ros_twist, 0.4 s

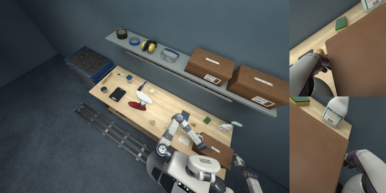R 406 -488 112, 1 9 -100, 100 -7 0, 94, tips 16 -8 122, 21 96 126, 4 106 125, -12 107 122, -28 103 103. L 410 -123 108, 0 -9 -100, -100 -4 0, 95, tips 14 8 123, 21 -99 126, 4 -106 126, -13 -107 122, -28 -103 103. Base. Camera -62 363 1342, 45 22 -87, 51 -86 5

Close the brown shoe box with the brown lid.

right_twist: {linear: {x: 0.001, y: 0.001, z: -0.022}, angular: {x: 0.00, y: 0.00, z: 0.00}}
right_gripper: {position: 0.094}
right_thumb: {thumb_x: 0.000, thumb_y: 0.000, thumb_z: 0.000}
right_index: {index_x: -0.002, index_y: -0.001, index_z: 0.000}
right_middle: {middle_x: 0.000, middle_y: 0.000, middle_z: 0.000}
right_ring: {ring_x: 0.000, ring_y: 0.000, ring_z: 0.000}
right_little: {little_x: 0.000, little_y: 0.000, little_z: 0.000}
left_twist: {linear: {x: 0.001, y: 0.000, z: -0.021}, angular: {x: 0.00, y: 0.00, z: 0.00}}
left_gripper: {position: 0.096}
left_thumb: {thumb_x: 0.000, thumb_y: 0.000, thumb_z: 0.000}
left_index: {index_x: -0.002, index_y: 0.004, index_z: 0.003}
left_middle: {middle_x: 0.000, middle_y: 0.000, middle_z: 0.000}
left_ring: {ring_x: 0.000, ring_y: 0.000, ring_z: 0.000}
left_little: {little_x: 0.000, little_y: 0.000, little_z: 0.000}
cmd_vel: {linear: {x: 0.000, y: 0.000}, angular: {z: 0.000}}
